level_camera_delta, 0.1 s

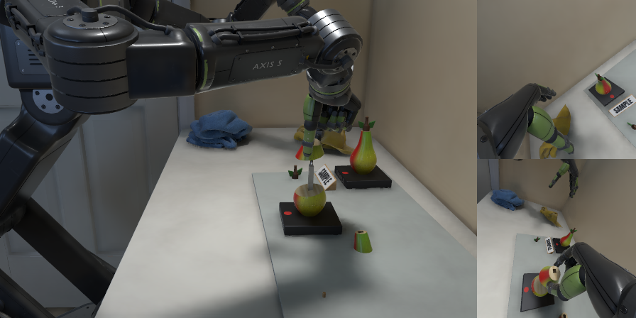R 126 220 720, -14 97 18, 48 -9 87, 19, tips 15 23 124, 16 69 125, 7 45 62, -10 43 56, -22 42 51. L 197 131 1079, 0 100 0, -100 0 4, 96, tips 15 12 123, 21 -106 124, 4 -106 125, -13 -107 122, -28 -104 102. Base. Camera 382, 0 32 95, 100 1 0

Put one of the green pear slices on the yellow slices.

R501501500500501499485t502518495i502481495m500500501r500500500l500500500 L500500500500500500500 B500500500
